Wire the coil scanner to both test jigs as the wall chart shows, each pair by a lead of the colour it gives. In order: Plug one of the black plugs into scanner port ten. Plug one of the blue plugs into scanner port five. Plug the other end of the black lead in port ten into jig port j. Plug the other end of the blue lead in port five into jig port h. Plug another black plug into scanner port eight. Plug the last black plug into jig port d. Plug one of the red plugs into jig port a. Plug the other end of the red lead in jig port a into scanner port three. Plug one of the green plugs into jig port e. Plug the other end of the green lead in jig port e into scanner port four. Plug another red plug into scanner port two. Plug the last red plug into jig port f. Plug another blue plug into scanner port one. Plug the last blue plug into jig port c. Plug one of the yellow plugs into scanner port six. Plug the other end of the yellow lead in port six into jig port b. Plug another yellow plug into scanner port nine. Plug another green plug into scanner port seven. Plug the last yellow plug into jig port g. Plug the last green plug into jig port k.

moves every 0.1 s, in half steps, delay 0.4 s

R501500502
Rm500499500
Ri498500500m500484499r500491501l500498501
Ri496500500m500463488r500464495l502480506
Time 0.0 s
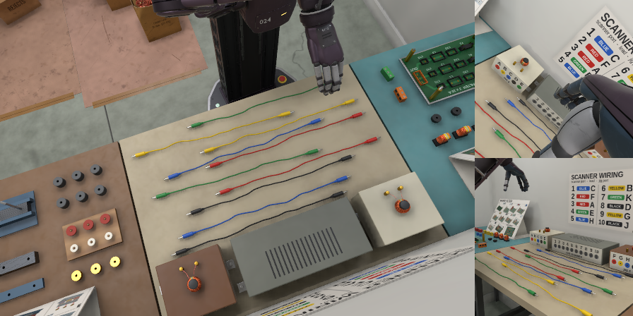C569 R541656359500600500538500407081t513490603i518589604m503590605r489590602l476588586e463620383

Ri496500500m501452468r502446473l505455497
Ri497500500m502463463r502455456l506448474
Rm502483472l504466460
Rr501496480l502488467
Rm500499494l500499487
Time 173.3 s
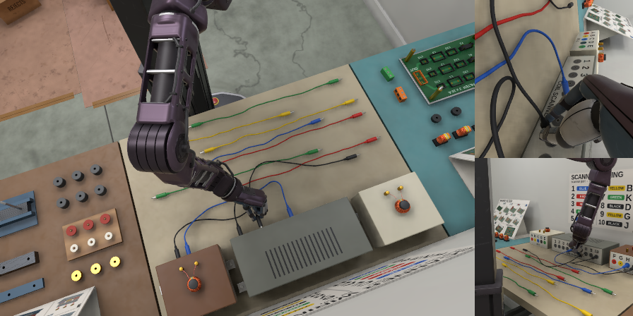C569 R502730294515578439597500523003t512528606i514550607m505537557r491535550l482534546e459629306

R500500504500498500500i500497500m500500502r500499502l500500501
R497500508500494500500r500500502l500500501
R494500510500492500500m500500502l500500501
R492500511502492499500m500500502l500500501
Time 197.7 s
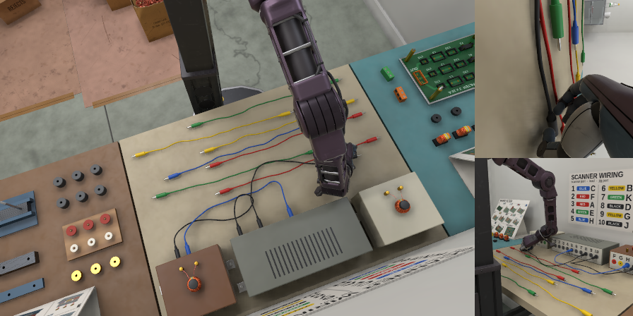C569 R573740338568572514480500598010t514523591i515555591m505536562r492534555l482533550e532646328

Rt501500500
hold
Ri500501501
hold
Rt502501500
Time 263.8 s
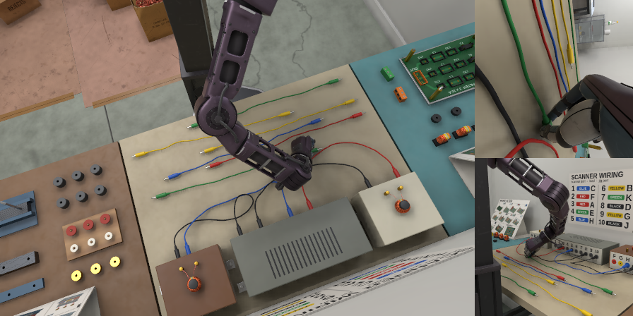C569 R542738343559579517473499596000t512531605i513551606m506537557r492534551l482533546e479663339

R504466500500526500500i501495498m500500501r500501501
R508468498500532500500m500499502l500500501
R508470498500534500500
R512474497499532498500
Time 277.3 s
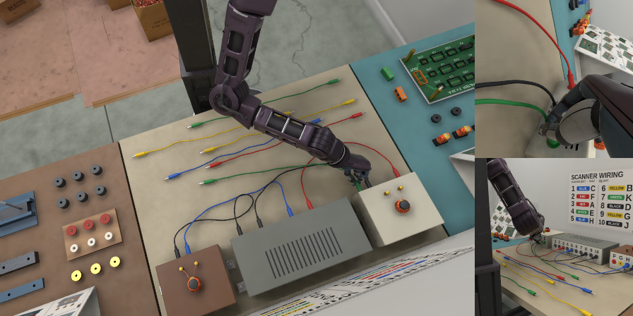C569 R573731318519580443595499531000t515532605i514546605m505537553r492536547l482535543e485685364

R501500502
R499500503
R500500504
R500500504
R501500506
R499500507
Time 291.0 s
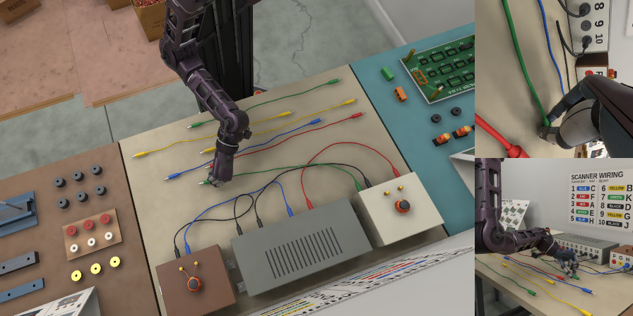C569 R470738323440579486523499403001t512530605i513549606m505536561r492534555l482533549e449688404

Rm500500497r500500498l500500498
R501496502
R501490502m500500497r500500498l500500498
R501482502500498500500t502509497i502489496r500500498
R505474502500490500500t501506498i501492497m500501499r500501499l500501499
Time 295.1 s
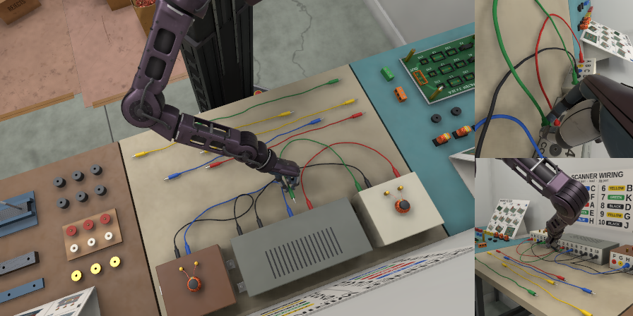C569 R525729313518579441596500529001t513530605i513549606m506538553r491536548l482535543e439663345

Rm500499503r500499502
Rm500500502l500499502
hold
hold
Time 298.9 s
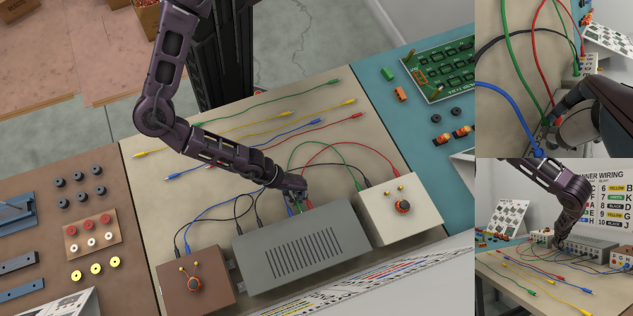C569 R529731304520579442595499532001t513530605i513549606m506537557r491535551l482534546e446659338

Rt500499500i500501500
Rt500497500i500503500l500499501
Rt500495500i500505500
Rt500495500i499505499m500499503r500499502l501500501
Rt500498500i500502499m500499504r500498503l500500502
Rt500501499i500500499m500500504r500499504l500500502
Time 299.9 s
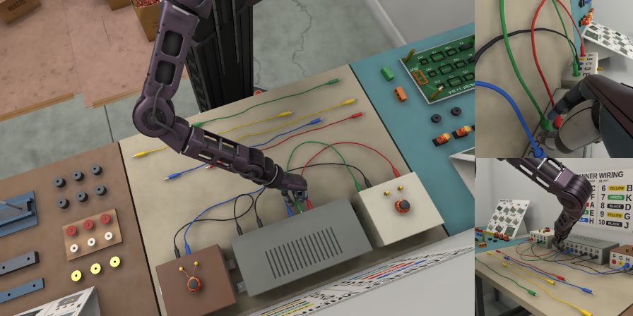C569 R529730304520579442595499532009t513524605i513554606m506536558r491534552l482533546e446659338

R496506511
Rl500500501
R500502504500502500500
hold
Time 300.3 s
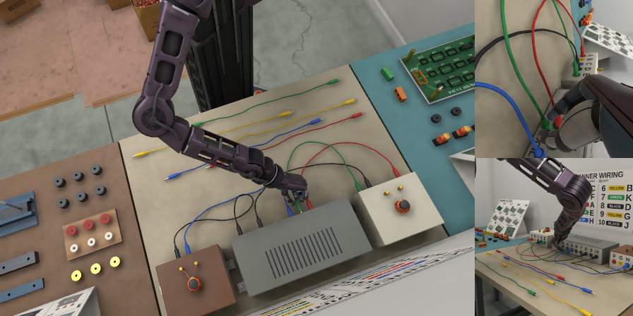C569 R529731305520579442595499532006t513526605i513553606m505536561r491534555l482533548e446659338

hold
hold
R502500504t500507500i500495500
hold
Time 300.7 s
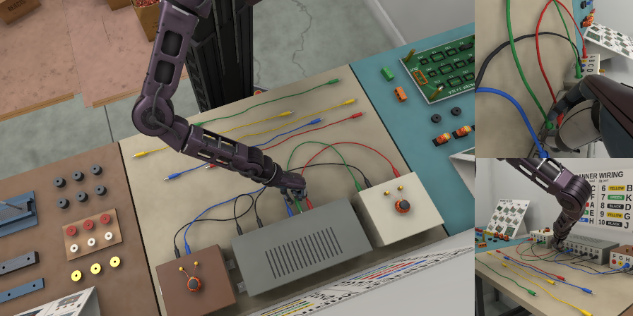C569 R529731306519579442595500532006t513526605i513553605m505536562r491534555l482533549e445660339

Ri501495500
Rt500507499i501494500
Rt500503499i500497499
Rt501507497i501493497m500500499r500500499
Rt500509496i501492496m500500497r500500497l500500498
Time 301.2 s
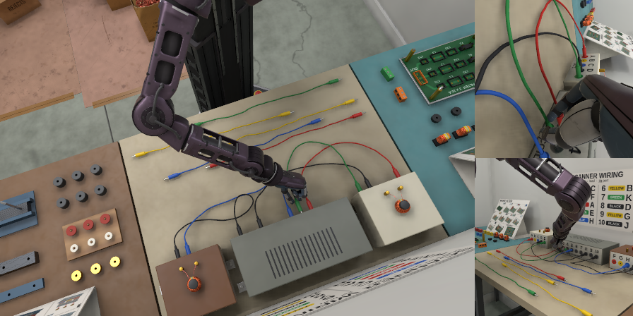C569 R529732306519579442595500531000t513530605i513550606m505536562r491534555l482533550e445661339

Rt501510497l501500498
Ri502492497m500500497
Rm500500497r500500498l501500498
R501498497t501510497r500500498
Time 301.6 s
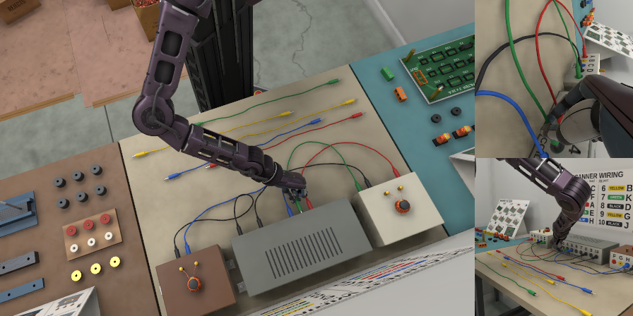C569 R529732306519579442595500531000t513532605i513548606m505536562r491534555l482533550e445661339

R504498494i501491497m500500497r500500498l500500498
R503496492r500500498l500500498
R505496491t500511496i501489496m500500497r500500498
R506498488r500501498l500501498
R506498488m500500498r500501498
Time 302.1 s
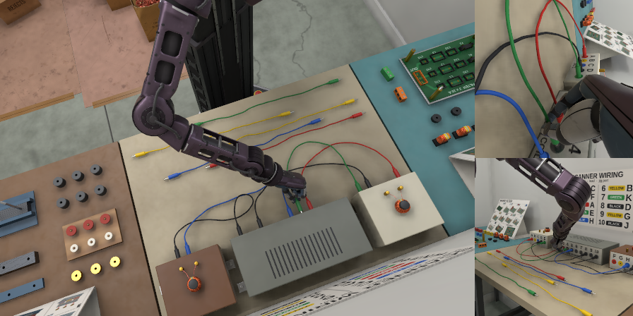C569 R529732306519579442595500531000t513534605i514548605m505537558r491534552l483533547e445661339

R506498488m500501498
R505498487r500501499l500501499
R507500486
R508498483
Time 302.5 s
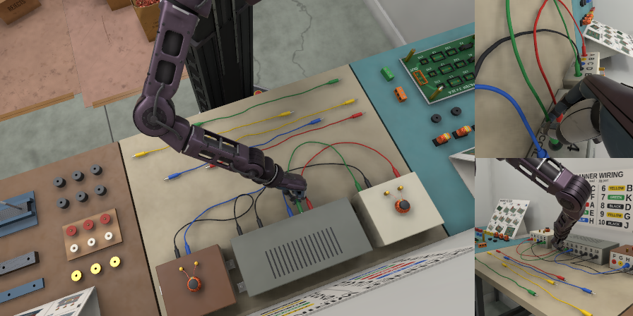C569 R529731305519579442595500531000t514534605i514548605m505537555r492534549l482533545e446660338

R508498483
R507498481r500501499
hold
hold
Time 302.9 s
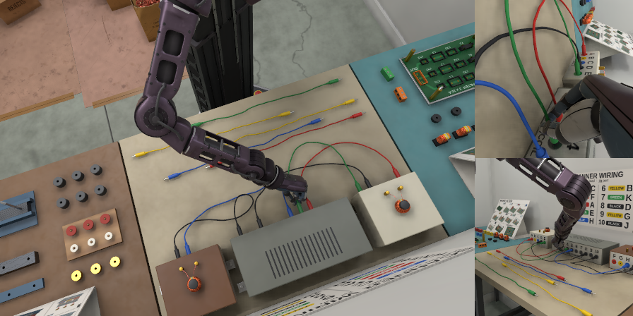C569 R530731304519579442595500531000t515534605i514548605m505538553r492535548l482535543e447659337

hold
R505500491
R504500494
R503500496
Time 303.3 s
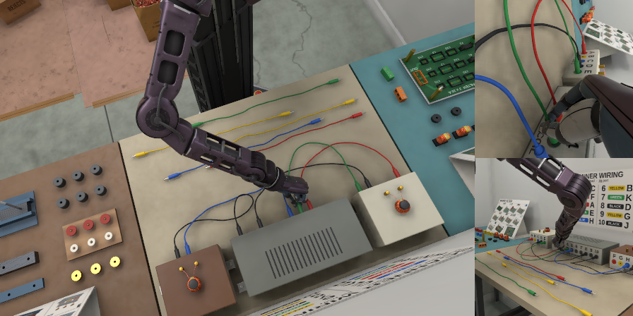C569 R530731303519580442595500532000t516534605i514547605m505538553r492536547l482535543e448658336

R503500496
R502500499
hold
R502500499
hold
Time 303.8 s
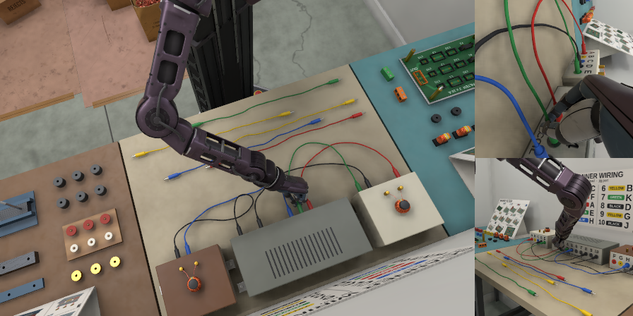C569 R530731303519579442595500532000t515534605i514547605m505538553r492536547l482535543e448659337

R502498499
hold
hold
hold
R501500502
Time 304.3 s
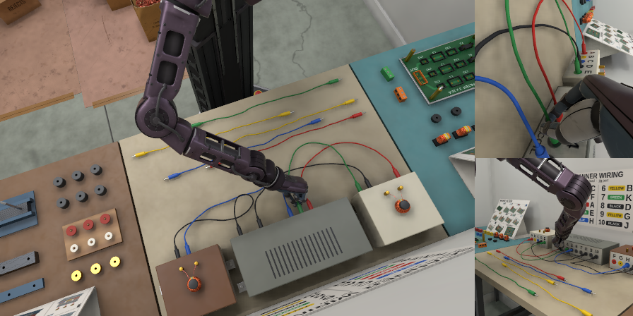C569 R530731303519579442595500531000t515534605i514547605m505538553r492536547l482535543e447659337

R502500504
R500500504
R501498506t500508498i501492498
R499498507t499505499i500495499m500500501r500500501l500500501
Rm500500503r500500502l500499502
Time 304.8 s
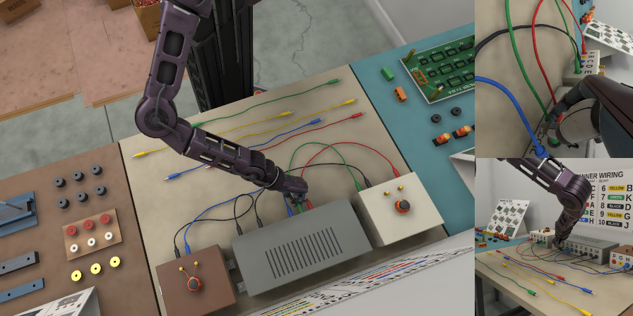C569 R530731303519579442595500531000t514534605i514547605m505538553r492536547l482535543e447659337

Rt500507498i501494498r500499502
Rm500499503r500499502l501499502
hold
Rt501508497i501493498
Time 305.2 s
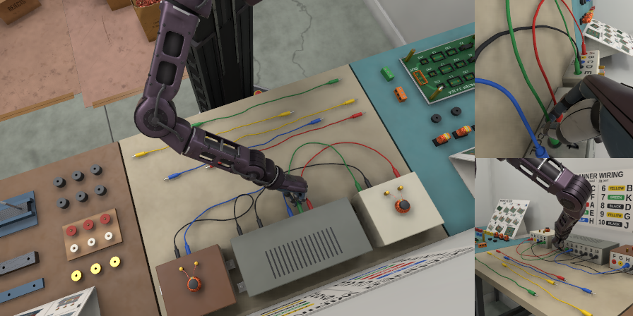C569 R530731304519579442595500531000t513533605i514547606m505538553r492536547l482535543e447660338

Rt501507497
Rt501507498
Ri501494498
Rt501503499i500497499m500500502r500500502l500500501
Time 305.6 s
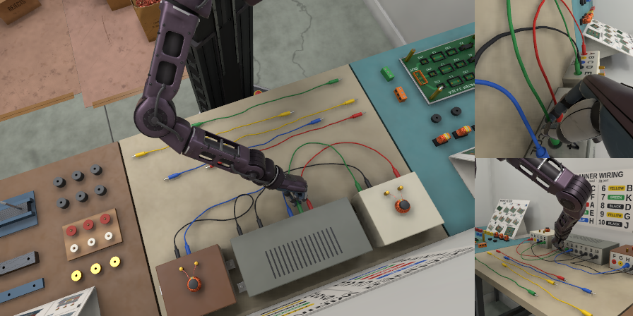C569 R529731304519579442595500531000t512533605i514547606m505537556r492535550l482534545e447660338

Rt500497499i499502499m500500504r500500503l500499502
Rt501493500i499506500m500500505r500500503l500498503
Rt501493500i499506500m500500504r500500503
Rt500494500i499505500l500500501
R501500502t500497500l500500501
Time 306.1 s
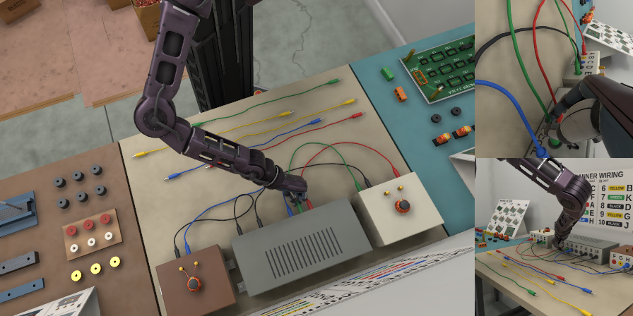C569 R529731304519579442595500531000t512533605i514547606m505536557r492535551l482534546e447660338

Rt500499500r500500501
Rr500499501l500500501
Rl500501501
hold
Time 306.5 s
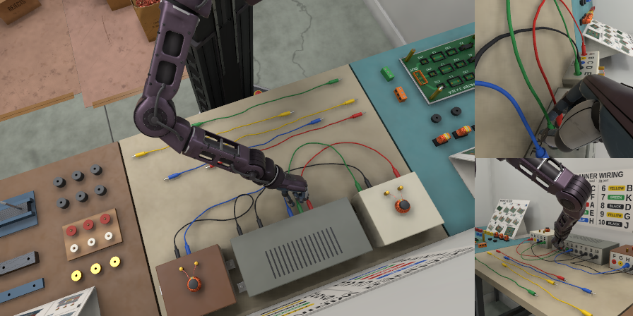C569 R529731304519579442595500531006t513526605i513553605m505536562r492535554l482532549e446660338

hold
R501488506
R499478512500498500500
R499468527500492500500
R503464543500484500500
R508460563500476500500
R514460571500470500500
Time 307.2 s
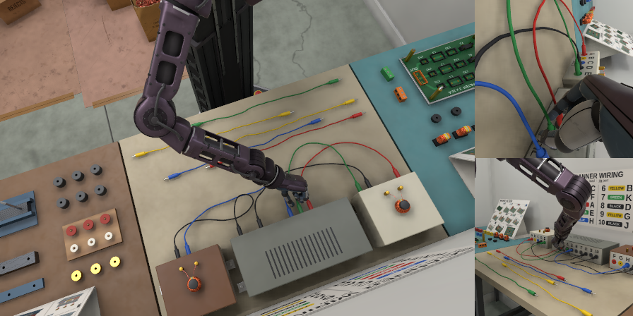C569 R529731304519579442595500531007t513525605i513553605m505537562r492534555l482533550e446660338

R522472569500466500500
R532486558500464500500
R537496551502464499500
R540500547502464499500
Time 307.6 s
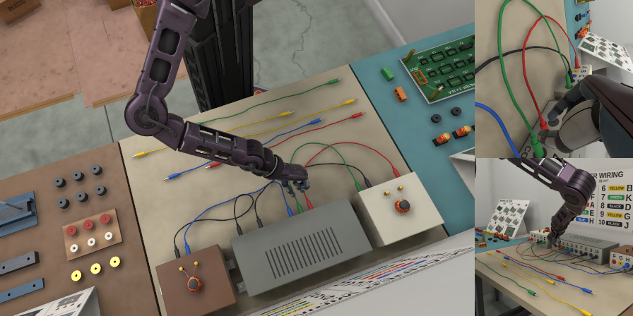C569 R530724311525579444592500540007t513525605i513553605m505537562r492534555l482533550e442655337

R539502546502466499500
R541502545500466500500
R539502546500466500500
R539502546501464502500
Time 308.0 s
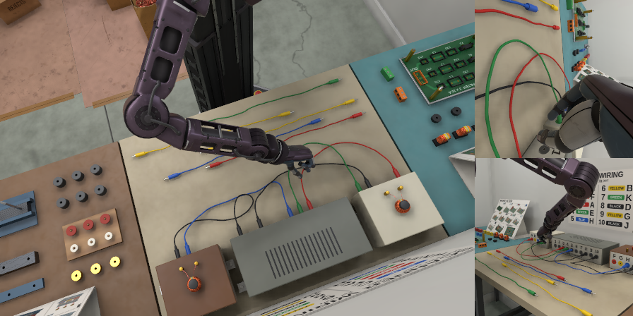C569 R535720323537579451580500560007t513525605i513553605m505537562r492534555l482533550e445650332

R537504545501464502500
R536504543501466502500
R537504545501466502500
R537504545500466500500
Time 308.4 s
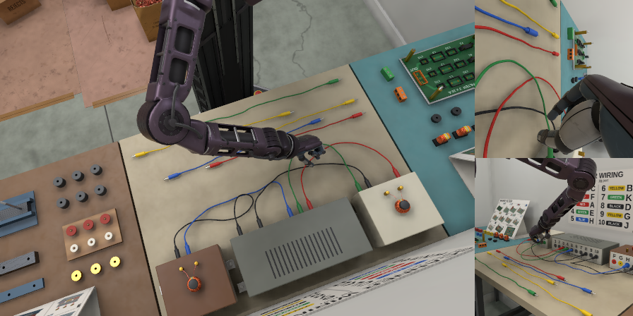C569 R543721332548579461565499576007t513525605i513553605m505537562r492534555l482533550e458644325

R538504544498464501500
R538504544498464501500e588482509
R540502543501466502500
R540502543501466502500e577492519
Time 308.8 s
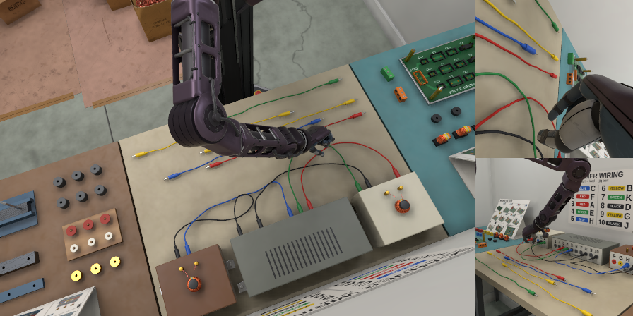C569 R550722340555579473545499589007t513525605i513553605m505537562r492534555l482533550e477634320

R541502545500466500500
R541504545500466500500e567502526
R541504545500466500500
R541504545500464500500e566506533
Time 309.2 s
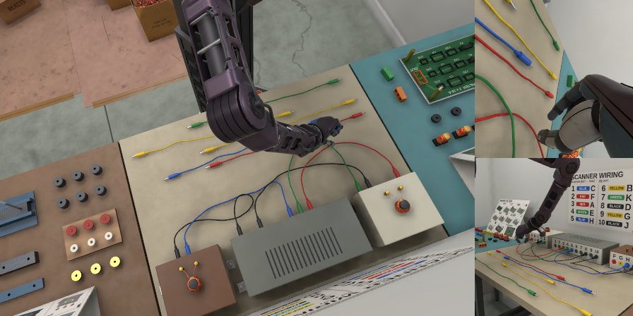C569 R557722349560579486523499597007t513525605i513553605m505537562r492534555l482533550e494630321

R543510548500466500500
R544516552500466500500e558526543
R544522552500470500500e550538545
R541526549500472500500e539546546
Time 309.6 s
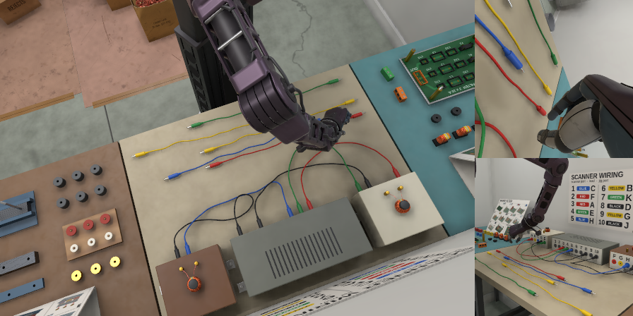C569 R565723357561579501500499600007t513525605i513553605m505537562r492534555l482533550e508630326

R535532541500478500500
R529530533497484499500e522546538
R518528520
R510524511
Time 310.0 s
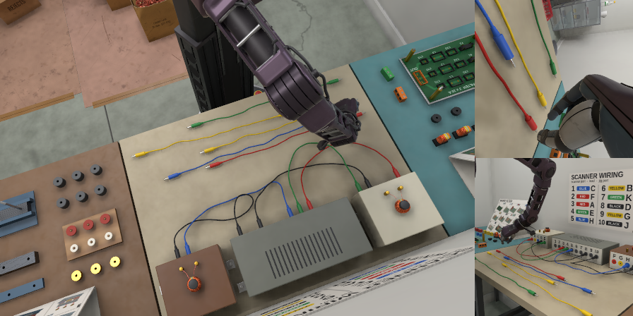C569 R574726366560579515478499597007t513525605i513553605m505537562r492534555l482533550e520634334

R502516504500500500500
hold
hold
hold
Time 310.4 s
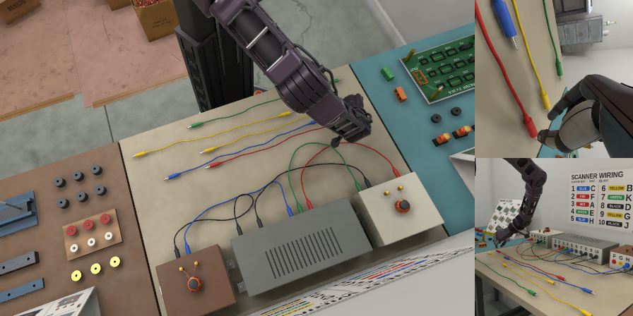C569 R579732373557579521466499594007t513525605i513553605m505537562r492534555l482533550e525643342

R501500502e495508498
R501504502
R498508501
R498512501
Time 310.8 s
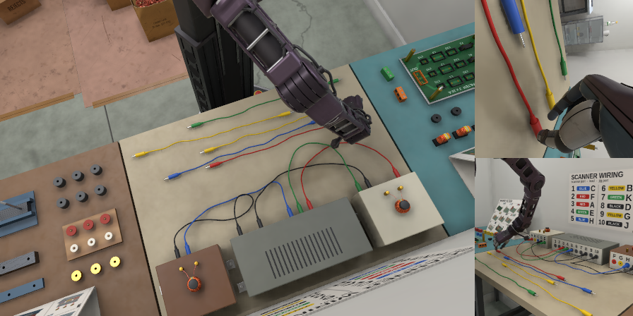C569 R579734373557579521466499594007t513525605i513553605m505537562r492534555l482533550e525646343

R500512500e493518503
R501510502
R500508500
hold
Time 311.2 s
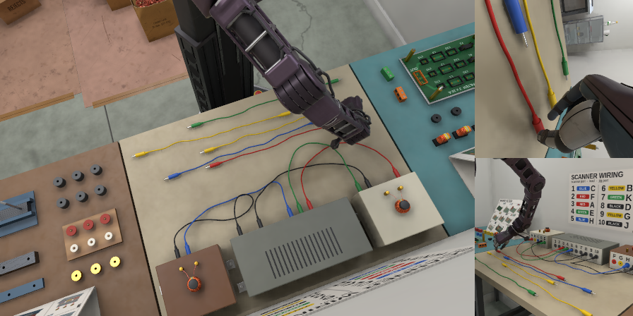C569 R579735373557579521466499594007t513525605i513553605m505537562r492534555l482533550e524647343

R499502503e494508501
hold
hold
R501500502
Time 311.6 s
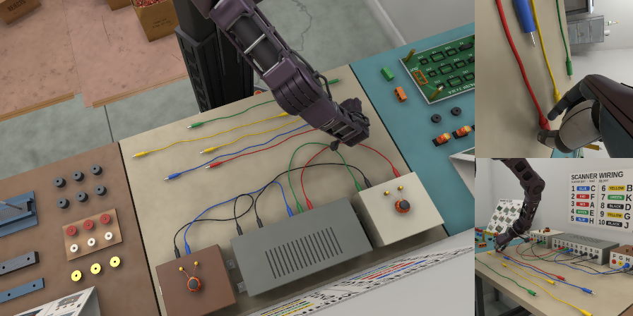C569 R579737373557579521466499594007t513525605i513553605m505537562r492534555l482533550e523650344

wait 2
R499502503
R499504503
R499504503
R501502502
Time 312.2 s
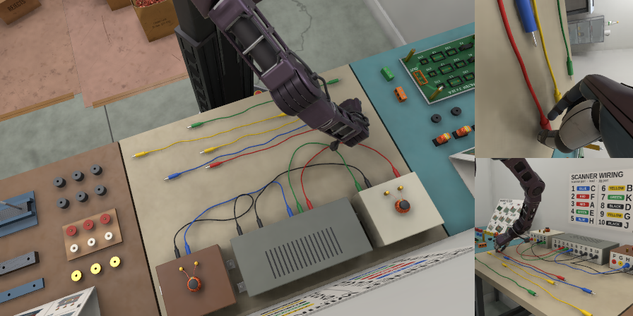C569 R579737373557579521466499594007t513525605i513553605m505537562r492534555l482533550e522651344

R501502502
hold
hold
hold
Rt500506500i500496500
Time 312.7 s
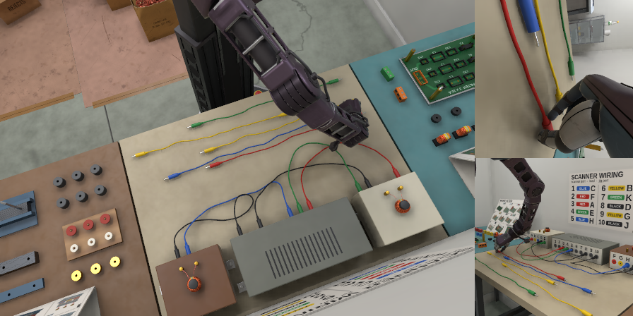C569 R579738373558579521466499594007t512526605i513553605m505537562r492534555l482533550e522652345

hold
Ri501495500
R501502502t501506500i501494500
Rt501504499i501496499
Rt501509497i501492497m500500498r500500498l500500498
Rt502510496i502490496m500500497l501500498
Rt501511496i502488496r500500497
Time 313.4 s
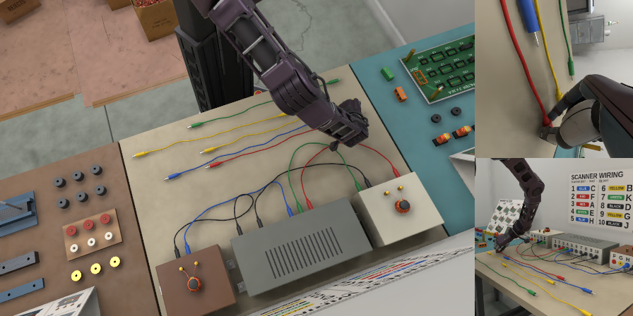C569 R579738373557579521466499594002t512530605i513552606m505536562r492534555l482533550e522652345

Rm500500497l501500498
Ri502489497m500500497r500500498
Rr500500498l500500498
R501498502
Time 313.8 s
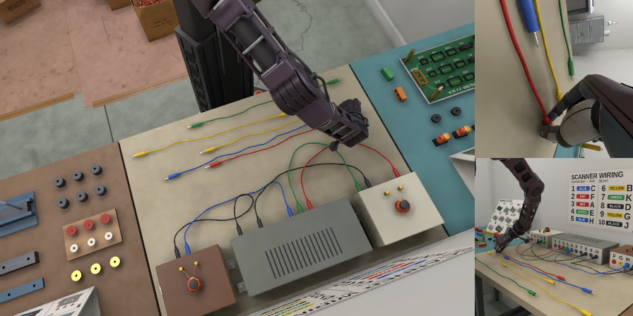C569 R579738373557579521466499594000t512531605i513551606m505537561r492534554l482533549e522652345

R501494502m500500497r500500498l500500498
R500486500
R496476497498506501500t502507498i501492497r500501498l500501498e483482473
R495468494498514501500t501505499i500494498l500501499
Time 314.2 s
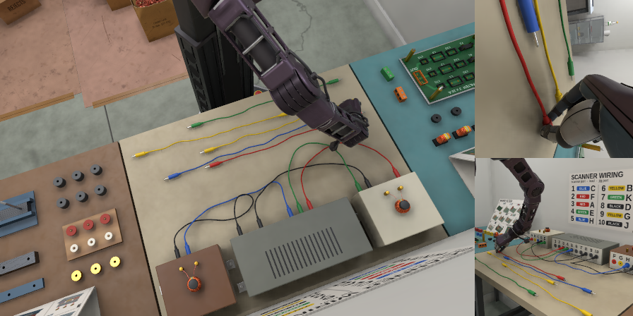C569 R579738373557579521466499594000t512532604i513551606m505537557r492534552l483533547e522652345

R491462491500522500500m500500501r499502500l500501500e460474453
R489460485501528497500m500500502l500500501
R483464484499532498500r500500501
R481468478500534500500
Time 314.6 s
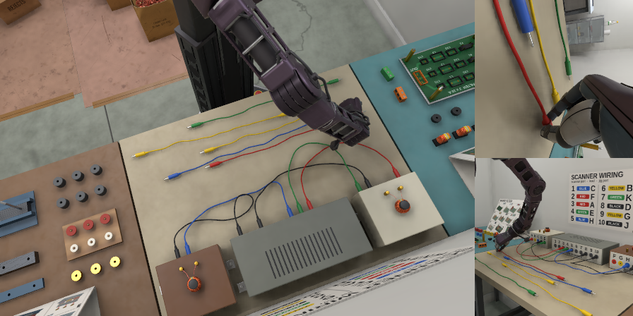C569 R579736372557579520467500594000t512531604i514551606m506537555r492534550l482533545e522650343

R474480473500532500500
R469492466500532500500
R466498461500532500500
R466498461500534500500
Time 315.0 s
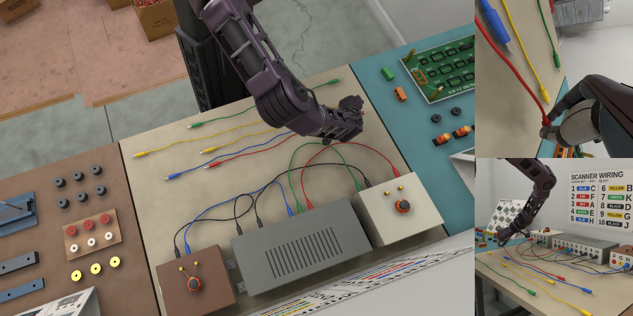C569 R577729369561579510484500599001t512530605i513551606m506537556r491535550l482534545e513644333

R466498461500534500500
R467498463500532500500
R466498461500532500500
R464498462500532500500
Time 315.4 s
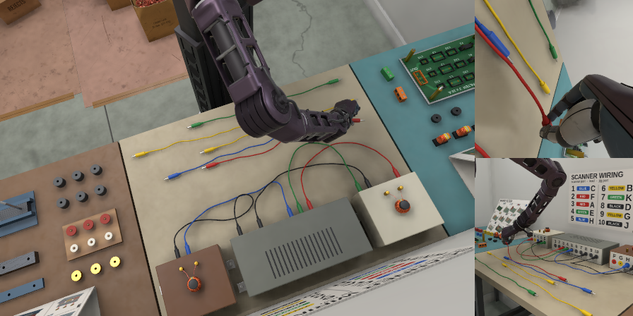C569 R572726363561579496506500600001t512530605i513551606m506537556r492535550l482534545e503642327

R464498462500532500500
R465498463500534500500
R466498461499534498500
R467500463499532498500
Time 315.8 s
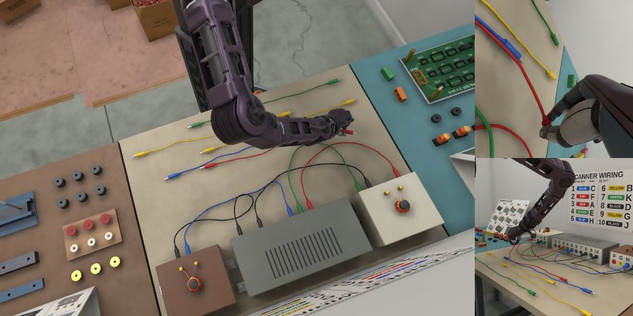C569 R565726354558579483528500596001t512530605i513551606m506537556r492535550l482534545e491643324

R466500461500532500500
R469498462500532500500
R468498460500534500500
R468498460500534500500
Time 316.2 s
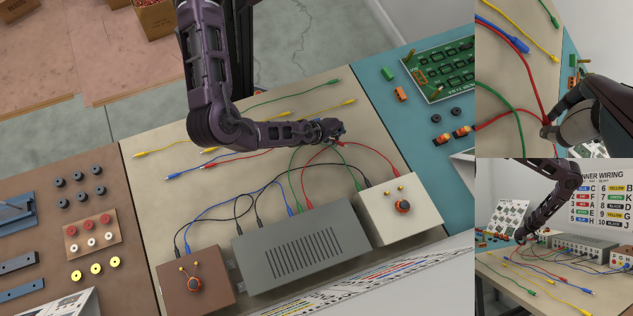C569 R558726346553579470549500587001t512531605i513551606m506537556r492535550l482534545e479645323

R466498461500534500500
R466498461498532501500
R468498460498532501500
R472500460498532501500
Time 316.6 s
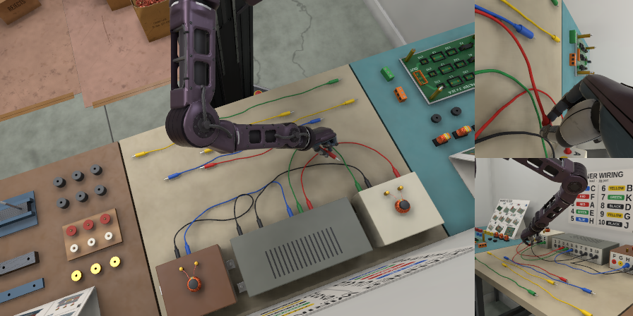C569 R552725338546579460566500575001t512531605i513551606m506537556r492535550l482534545e468647324

R477508456499534498500
R482516453499532498500
R489522452500530500500
R495520456498524501500
